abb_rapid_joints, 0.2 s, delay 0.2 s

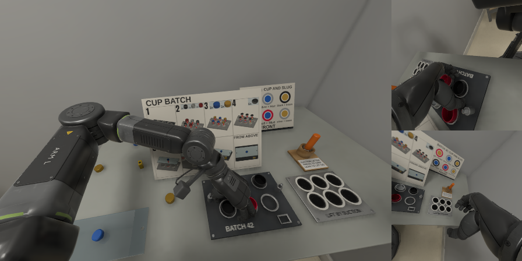R joints 144 78 -73 129 -72 108 -125, 300 -303 303, 0 0 -100, 100 0 0, 60, tips 15 10 124, 21 85 126, 4 85 125, -12 85 122, -27 83 111. L joints 103 34 -96 124 104 -50 -22, 317 -7 36, 0 0 -100, 28 96 0, 61, tips 14 -9 124, 24 -83 125, 7 -87 125, -10 -41 61, -21 -40 56. Torso joints 190. Base. Camera 155 25 462, 72 25 -65, 29 -96 -5
T_ROB_R: MoveAbsJ [144.3,77.6,-72.7,129.1,-71.7,108.4,-125.2], vmax, fine, tool0;
T_ROB_R: g_MoveTo 60.4;
T_ROB_R: Set_thumb [15.1,9.5,124.3];
T_ROB_R: Set_index [20.9,84.9,125.5];
T_ROB_R: Set_middle [4.1,84.9,125.4];
T_ROB_R: Set_ring [-12.4,84.9,121.7];
T_ROB_R: Set_little [-26.6,83.2,110.8];
T_ROB_L: MoveAbsJ [102.6,34.3,-96.2,123.6,103.6,-49.9,-22.4], vmax, fine, tool0;
T_ROB_L: g_MoveTo 61.3;
T_ROB_L: Set_thumb [14.1,-8.7,123.8];
T_ROB_L: Set_index [24.3,-83.3,125.3];
T_ROB_L: Set_middle [6.7,-86.7,124.8];
T_ROB_L: Set_ring [-10.3,-41.1,61.1];
T_ROB_L: Set_little [-21.4,-39.7,55.9];
Set_torso [190.0];
Set_base [0.0,0.0,0.0];

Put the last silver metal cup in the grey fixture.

T_ROB_R: MoveAbsJ [144.3,77.6,-72.6,129.0,-71.6,108.4,-125.2], vmax, fine, tool0;
T_ROB_R: g_MoveTo 60.3;
T_ROB_R: Set_thumb [15.2,9.2,124.3];
T_ROB_R: Set_index [21.0,84.5,125.5];
T_ROB_R: Set_middle [4.1,85.1,125.4];
T_ROB_R: Set_ring [-12.4,85.3,121.7];
T_ROB_R: Set_little [-27.6,86.6,108.7];
T_ROB_L: MoveAbsJ [104.6,34.3,-94.5,123.8,106.0,-51.3,-21.6], vmax, fine, tool0;
T_ROB_L: g_MoveTo 61.0;
T_ROB_L: Set_thumb [14.3,-8.7,123.7];
T_ROB_L: Set_index [24.2,-84.3,125.2];
T_ROB_L: Set_middle [6.7,-85.0,124.9];
T_ROB_L: Set_ring [-10.3,-40.8,64.3];
T_ROB_L: Set_little [-21.3,-39.5,58.6];
Set_base [0.1,0.1,0.0];
